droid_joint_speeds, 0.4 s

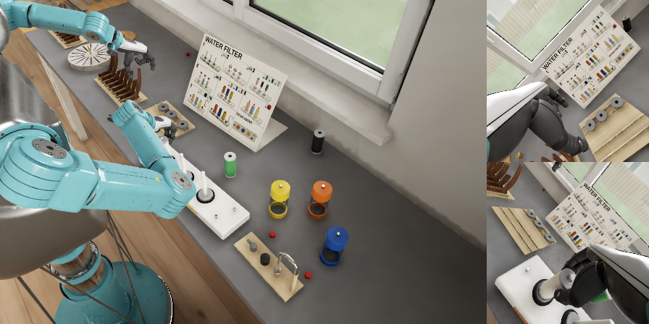R joints 48 8 -79 102 11 -87 68, 400 65 127, 0 1 -100, 97 26 0, 31, tips 15 22 124, 24 69 125, 6 68 125. L joints 81 71 -89 115 51 -57 56, 490 328 234, 0 0 -100, -100 0 0, 50, tips 15 -2 124, 15 -90 125, 6 -44 74. Torso joints 383. Base. Camera 60 -762 948, 44 53 -73, 77 -64 0

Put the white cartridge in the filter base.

[-0.01, 0.00, -0.01, -0.03, -0.01, 0.04, 0.00, 0.83, 0.000, 0.000, 0.000, 0.000, 0.000, 0.000, 0.000, 0.000, 0.000, 0.00, 0.00, 0.00, -0.01, 0.00, 0.00, 0.00, 0.48, 0.000, 0.000, 0.000, 0.000, 0.000, 0.000, 0.000, 0.000, 0.000, 0.000, 0.000, 0.000, 0.000]
